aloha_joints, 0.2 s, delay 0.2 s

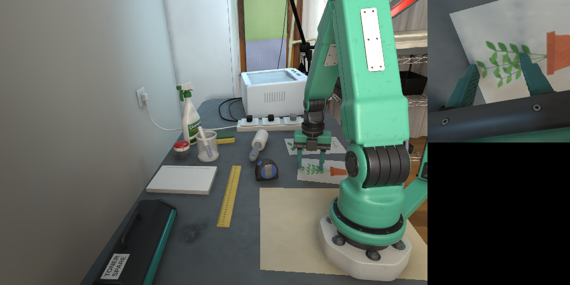R joints 36 23 130 27 19, 276 -201 15, 0 0 -100, -82 -57 0, 56. Camera -189 483 490, 76 -50 -42, -58 -81 -9
[0.630, 0.395, 2.264, 0.479, 0.334, 0.51]

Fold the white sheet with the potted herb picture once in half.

[0.630, 0.413, 2.264, 0.462, 0.335, 0.51]
